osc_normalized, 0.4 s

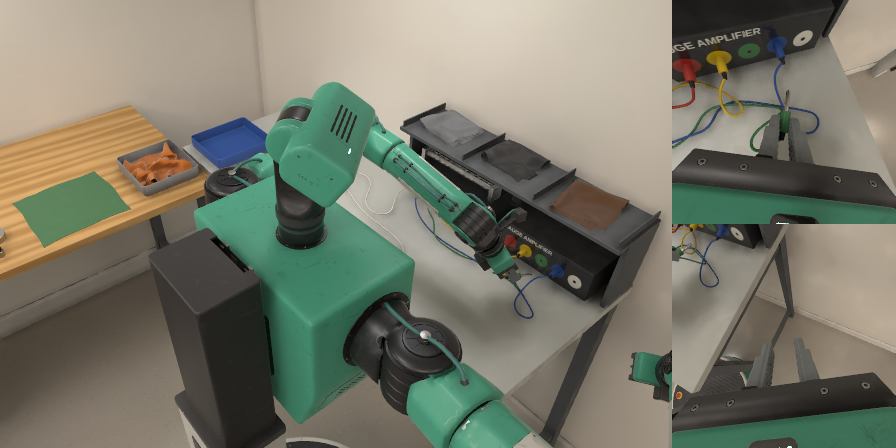R 496 -441 1009, 48 33 -81, 55 -83 -1, 26. L 598 -79 926, 51 -28 -81, -48 -88 1, 12. Base. Camera -343 -571 1891, 49 59 -64, 77 -64 0

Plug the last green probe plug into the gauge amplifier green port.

[0.000, 0.000, 0.000, 0.000, 0.000, 0.000, 0.52, 0.158, 0.028, -0.069, -0.002, -0.012, 0.410, 1.00, 0.000, 0.000, 0.000]
